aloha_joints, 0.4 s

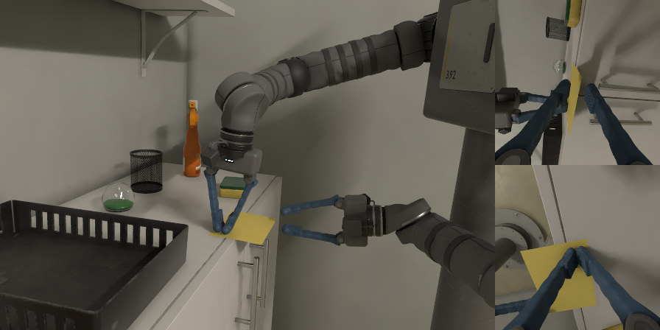R joints 72 14 -90 86 -145 102 -31, 537 -2 814, 10 -3 -99, 95 -29 11, 0. L joints 9 19 -80 108 -47 -75 -164, 398 -70 805, 95 -29 -14, -13 4 -99, 24. Camera 526 734 1113, -4 -97 -23, -100 3 5
[0.161, 0.332, -1.401, 1.889, -0.823, -1.317, -2.863, 0.19, 1.251, 0.247, -1.566, 1.500, -2.535, 1.781, -0.548, 0.00]

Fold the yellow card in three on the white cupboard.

[0.233, 0.282, -1.367, 1.804, -0.774, -1.263, -2.874, 0.19, 1.246, 0.243, -1.568, 1.482, -2.531, 1.768, -0.563, 0.00]
